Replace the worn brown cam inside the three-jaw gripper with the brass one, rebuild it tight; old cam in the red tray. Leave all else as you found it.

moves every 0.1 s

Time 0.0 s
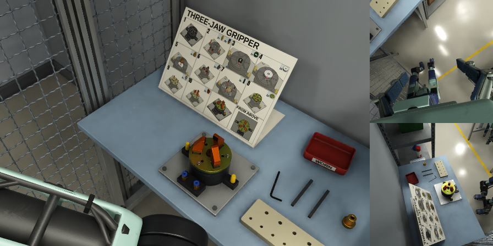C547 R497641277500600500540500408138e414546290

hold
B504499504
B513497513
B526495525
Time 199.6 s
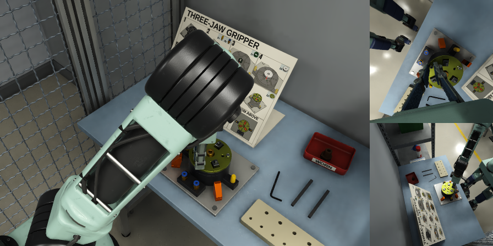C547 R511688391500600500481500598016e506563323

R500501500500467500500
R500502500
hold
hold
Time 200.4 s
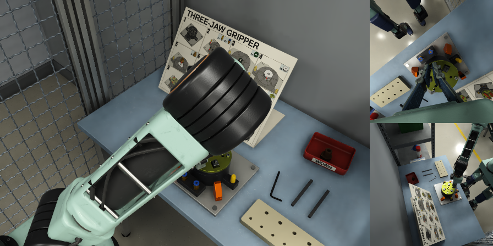C547 R511689391500600501454499589009e510566321

R500501500500504500500
R500501500500523500500
R500501500500544500500
R500501500500555500500
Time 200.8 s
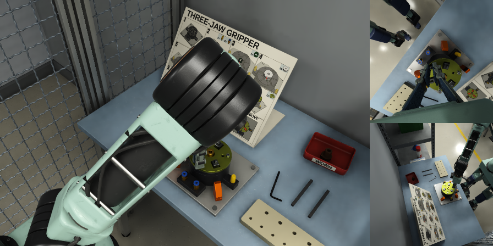C547 R511689391500600501476499597009e506563323

R501501500499556500500
R503501500499557500500
R505501498499557500500
R506501496499559500500e485493510
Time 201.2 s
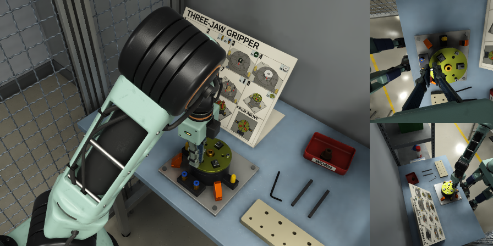C547 R510688392500600501563499578009e497558329

R504502496499557500500
R502502496499556500500
R501502495499556500500
R500502495499557500500
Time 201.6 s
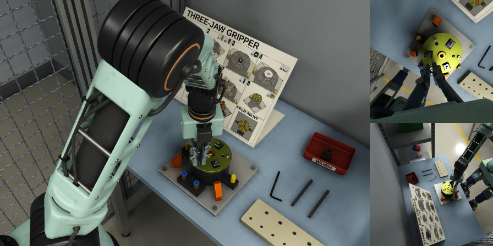C547 R511688392500600501600500504008e491556333

R499502495499556500500
R498502496499556501500
R498502496499555501500
R497502497498556501500
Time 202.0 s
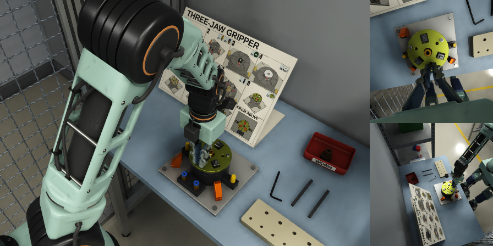C547 R512688392501600501570501429008e485554337

R496502497499556501500e493499508
R496502498499556501500e493499506
R496502498499556501500e492500508
R495502499499555501500e492499508
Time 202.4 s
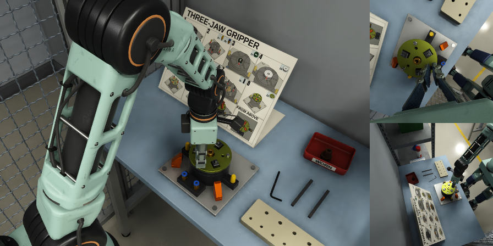C547 R512688391501600500493500400008e481553340

R495502500500555501500
R496502500500556501500
R496502501500556501500
R497502501500556501500
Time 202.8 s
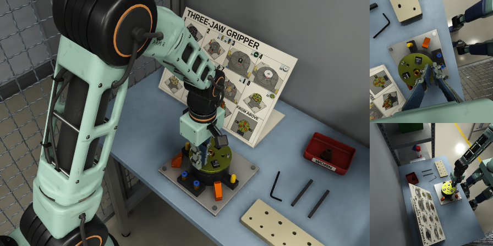C547 R512688390500600500422500438008e478553343

R497502502500556501500
R498502502500555500500
R498502503500552500500
R499502503500533500500
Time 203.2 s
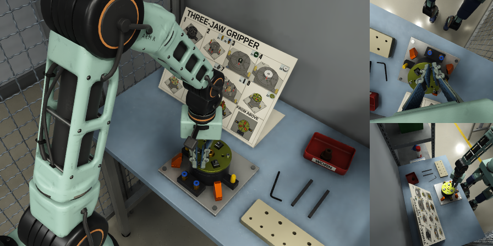C547 R511689390500600500401500514008e474553346

R500502503500512500500
hold
R500502503501500500500
hold
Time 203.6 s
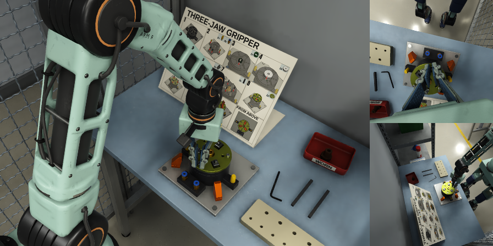C547 R511689390500600500403500525008e473553347

R500501503501500500508
hold
R500500501500496500500
R500500500500477500500
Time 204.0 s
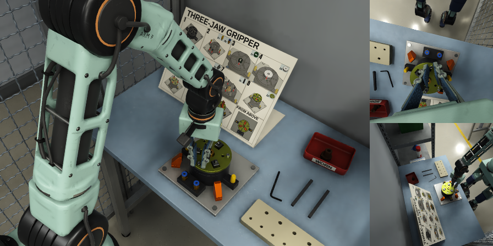C547 R511688391500600500403500523016e473553346

R500500500500456500500
R499500500500446500500
R499500500500445500500e511500491
R500500500500446500500
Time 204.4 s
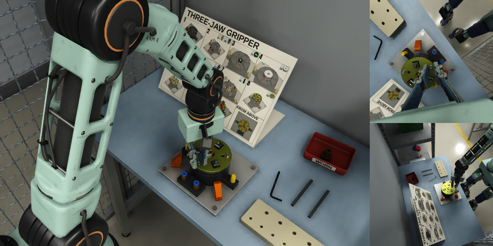C547 R511688391500600500412500452016e476553344

R501500499500445500500
R500501500500445500500
R500501500500446500500
R500501500500446501500
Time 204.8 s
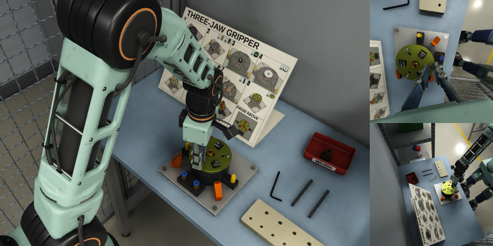C547 R511688391500600500476500403016e480553341

R500501500500446500500
R500500500500445500500
R499500500500445500500
R500501500500445500500e513503492
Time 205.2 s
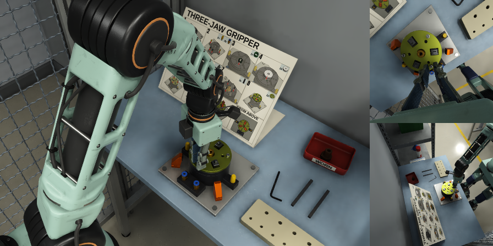C547 R511688391500600500555500417016e484553338

R500501500500445500500
R501500500500445500500
R500500500500446500500
R500500500500445500500
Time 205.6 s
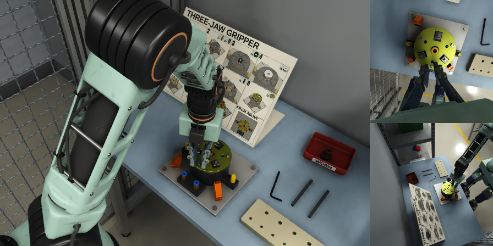C547 R511688391500600500599500484016e489555334

R500500500500445500500
R498500502500445500500e516507490
R499501501500446500500
R501501499500446500500
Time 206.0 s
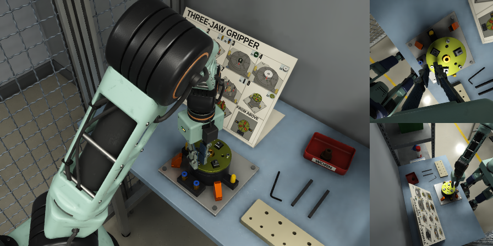C547 R511688391500600500579499561016e495557330

R501500500500445500500
R500501500500445500500
R500501500500445500500
R500501500500445500500e522514487
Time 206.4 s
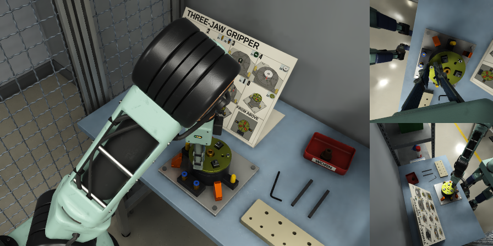C547 R511688391500600501507499600016e502561325

R500501500500450500500
R500501500500469500500
R499502500500488500484
hold
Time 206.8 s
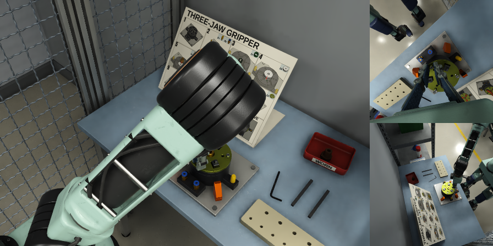C547 R511689391500600501459499591015e508565322

R500501500500504500500
R501501500500523500500
R501501500500543500500
R501501500499552500500
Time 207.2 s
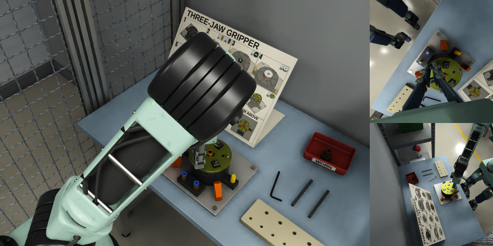C547 R510689391500600501490499600009e505562324

R502501500499555500500
R504502499499557500500
R505502498500556499500e484492510
R504502497499554499500
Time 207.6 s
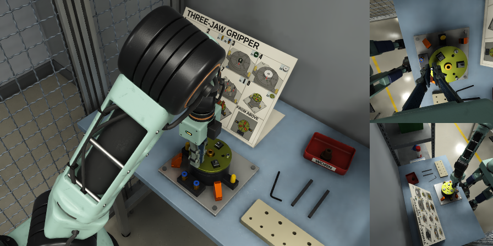C547 R510689392499600501566499575008e497558329

R504502496499554499500
R503503495499555500500
R502503495498555500500
R501502495498554500500
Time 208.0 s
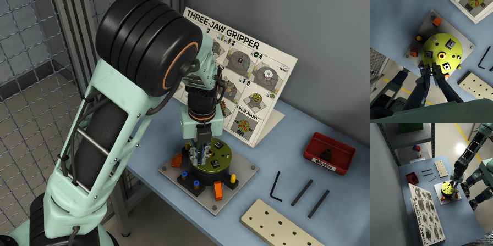C547 R511689393500600502600500504008e491555334

R500502494498554500500
R498502494499554501500
R497502495499555501500
R496502495498555501500
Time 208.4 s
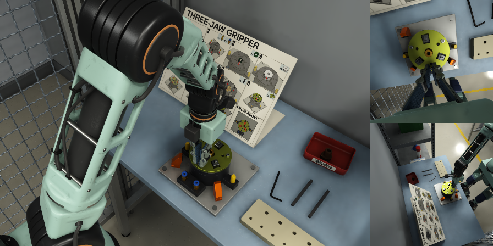C547 R512689392501600502572500431008e485554337

R496502495498555501500
R495502496499554502500e494499506
R494502497500554502500e495500505
R494502498499554502500e493500506
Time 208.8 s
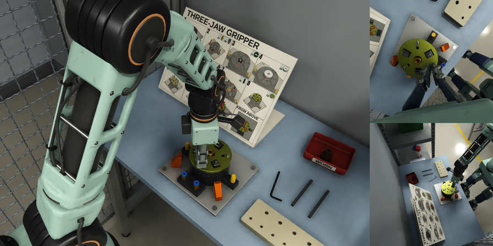C547 R513689391501600501500501400008e481553340

R494502500499554502500e492500508
R494502500500555501500e492500508
R495501501500554501500
R496501502500554501500
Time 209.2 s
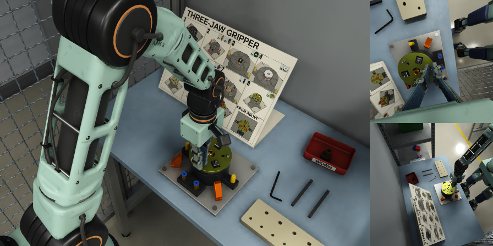C547 R512689390501600500428500431008e478553343

R496501503500551501500
R498501503501532501500
R498501503501512501500
hold
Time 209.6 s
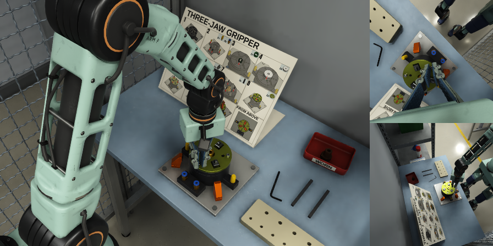C547 R511689390500600500404500473009e476553345

hold
R499501502500519500500
R499501502500538500500
R499502502500545500500
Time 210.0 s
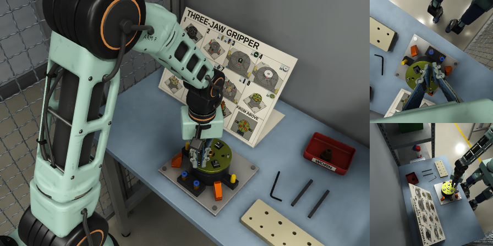C547 R511689391500600500400500500008e474553346

R500502501500542500500
R500502501500527500500
R500500500500497500500
hold
